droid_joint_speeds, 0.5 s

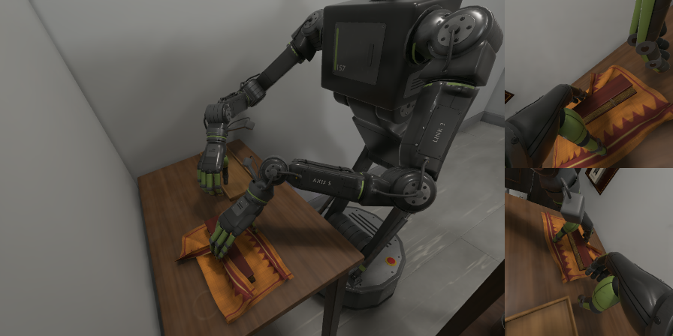R joints 47 28 -53 90 54 -59 -3, 545 -55 81, 6 7 -100, 66 74 9, 42, tips 15 18 124, 21 75 125, 4 75 125, -13 75 121, -27 77 109. L joints 32 15 -39 89 1 -70 42, 582 108 33, 15 1 -99, -99 -4 -15, 96, tips 15 12 123, 21 -105 124, 4 -106 125, -12 -107 121, -28 -104 102. Torso joints 451. Base. Camera 652 504 549, -29 -75 -60, -88 45 -14

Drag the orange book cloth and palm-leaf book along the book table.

[0.08, -0.05, -0.01, -0.19, 0.27, 0.00, -0.38, 0.57, 0.000, 0.000, 0.000, 0.000, 0.000, 0.000, 0.000, 0.000, 0.000, 0.000, 0.000, 0.000, 0.000, 0.000, 0.000, -0.05, 0.01, -0.01, 0.03, -0.09, 0.08, 0.05, 0.00, 0.000, 0.000, 0.000, 0.000, 0.000, 0.000, 0.000, 0.000, 0.000, 0.000, 0.000, 0.000, 0.000, 0.000, 0.000, 0.000, 0.000, 0.000, 0.000]
